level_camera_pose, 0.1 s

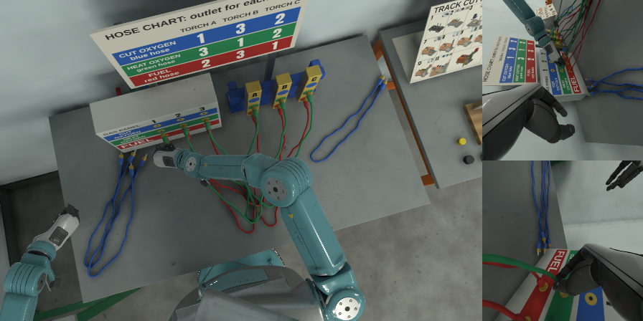R -233 1134 260, -12 77 62, -98 0 -19, 0, tips 13 38 125, 17 54 126, 7 46 63. L -493 1018 41, -45 77 46, -71 0 -70, 10, tips 15 -29 124, 15 -64 126, 7 -43 74. Base. Camera 1274, 0 98 19, 100 0 0
R442784315488577562402500481000t500500500i500500500m500500500 L377754260455577546429500430010t500500500i500500500m500500500 B500500500

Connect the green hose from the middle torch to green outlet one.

R442783316488577563402500481000t505534484i506466483 L377755260455577546429500430010
